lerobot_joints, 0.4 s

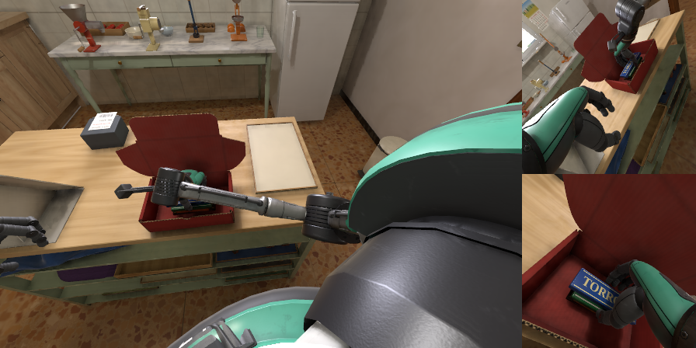R joints 28 16 -49 100 -6 -95 72, 475 -69 872, 0 0 -100, 89 -45 0, 52, tips 14 14 124, 21 79 125, 4 83 125, -12 81 122, -28 82 109. L joints 14 59 -10 111 90 -68 -41, 436 242 997, 6 -12 -99, -47 87 -13, 36, tips 15 -22 124, 24 -72 126, 6 -72 125, -10 -40 66, -21 -39 60. Torso joints 338. Base. Head -35 48. Camera 83 -45 1390, 52 -38 -77, -57 -82 2
{"right_j1.pos": 27.9, "right_j2.pos": 15.9, "right_j3.pos": -48.8, "right_j4.pos": 100.3, "right_j5.pos": -6.3, "right_j6.pos": -95.1, "right_j7.pos": 72.4, "right_grip.pos": 54, "right_thumb_x.pos": 14.4, "right_thumb_y.pos": 14.0, "right_thumb_z.pos": 124.4, "right_index_x.pos": 21.1, "right_index_y.pos": 79.4, "right_index_z.pos": 125.3, "right_middle_x.pos": 4.4, "right_middle_y.pos": 82.6, "right_middle_z.pos": 124.9, "right_ring_x.pos": -11.9, "right_ring_y.pos": 80.6, "right_ring_z.pos": 121.9, "right_little_x.pos": -27.9, "right_little_y.pos": 82.2, "right_little_z.pos": 109.3, "left_j1.pos": 14.1, "left_j2.pos": 58.9, "left_j3.pos": -10.1, "left_j4.pos": 110.8, "left_j5.pos": 90.3, "left_j6.pos": -68.0, "left_j7.pos": -40.6, "left_grip.pos": 37, "left_thumb_x.pos": 14.9, "left_thumb_y.pos": -21.6, "left_thumb_z.pos": 124.3, "left_index_x.pos": 24.1, "left_index_y.pos": -72.5, "left_index_z.pos": 125.5, "left_middle_x.pos": 6.1, "left_middle_y.pos": -72.3, "left_middle_z.pos": 125.3, "left_ring_x.pos": -9.8, "left_ring_y.pos": -40.3, "left_ring_z.pos": 66.1, "left_little_x.pos": -21.3, "left_little_y.pos": -38.9, "left_little_z.pos": 59.7, "t1.pos": 337.6, "forward.pos": 0.0, "left.pos": 0.0, "turn_left.pos": 0.0, "pan.pos": -34.6, "tilt.pos": 48.0}

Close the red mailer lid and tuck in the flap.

{"right_j1.pos": 29.3, "right_j2.pos": 16.2, "right_j3.pos": -49.1, "right_j4.pos": 101.4, "right_j5.pos": -5.1, "right_j6.pos": -96.9, "right_j7.pos": 72.3, "right_grip.pos": 54, "right_thumb_x.pos": 14.5, "right_thumb_y.pos": 13.2, "right_thumb_z.pos": 124.4, "right_index_x.pos": 21.0, "right_index_y.pos": 79.6, "right_index_z.pos": 125.3, "right_middle_x.pos": 4.4, "right_middle_y.pos": 81.1, "right_middle_z.pos": 125.0, "right_ring_x.pos": -12.9, "right_ring_y.pos": 80.4, "right_ring_z.pos": 122.0, "right_little_x.pos": -27.9, "right_little_y.pos": 82.5, "right_little_z.pos": 109.2, "left_j1.pos": 14.1, "left_j2.pos": 58.9, "left_j3.pos": -10.1, "left_j4.pos": 110.8, "left_j5.pos": 90.3, "left_j6.pos": -68.0, "left_j7.pos": -40.7, "left_grip.pos": 38, "left_thumb_x.pos": 15.1, "left_thumb_y.pos": -21.7, "left_thumb_z.pos": 124.3, "left_index_x.pos": 23.9, "left_index_y.pos": -73.2, "left_index_z.pos": 125.4, "left_middle_x.pos": 6.1, "left_middle_y.pos": -72.7, "left_middle_z.pos": 125.4, "left_ring_x.pos": -9.8, "left_ring_y.pos": -40.3, "left_ring_z.pos": 65.6, "left_little_x.pos": -21.1, "left_little_y.pos": -38.9, "left_little_z.pos": 59.8, "t1.pos": 337.8, "forward.pos": 0.1, "left.pos": 0.1, "turn_left.pos": 0.0, "pan.pos": -34.6, "tilt.pos": 48.0}
